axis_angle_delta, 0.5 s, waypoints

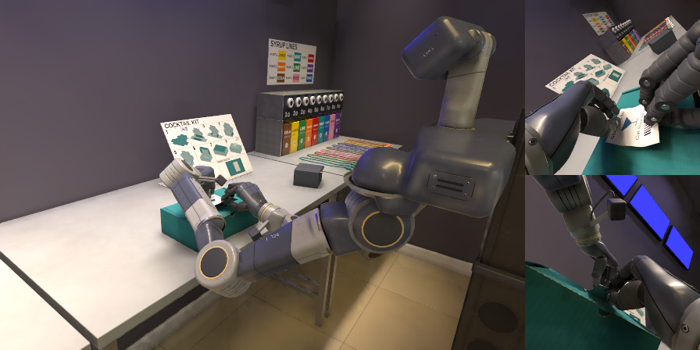R 570 111 986, 92 2 -39, 39 1 92, 0, tips 16 42 123, 21 50 125, 4 53 125, -12 51 120, -28 48 108. L 660 100 979, 26 -43 -87, -45 74 -50, 4, tips 15 -38 124, 21 -57 125, 4 -57 126, -12 -57 121, -27 -59 109. Base. Camera -102 743 1368, 61 -73 -31, -75 -66 4

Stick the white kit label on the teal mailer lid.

right position: 0.0 0.0 0.0; thumb: 0.2 1.2 -0.5; index: -0.1 -0.9 -0.4; middle: 0.0 -0.4 -0.2; ring: 0.0 0.0 0.0
left position: 0.1 0.0 -0.3; rotation: 0.68 0.70 0.21 0.1; gripper: 0.7; thumb: -0.1 0.3 0.1; index: 0.0 0.1 0.0; middle: 0.0 0.1 -0.1; ring: 0.0 0.0 0.0; little: 0.0 -0.1 0.0
base: 0.0 0.0 0.0
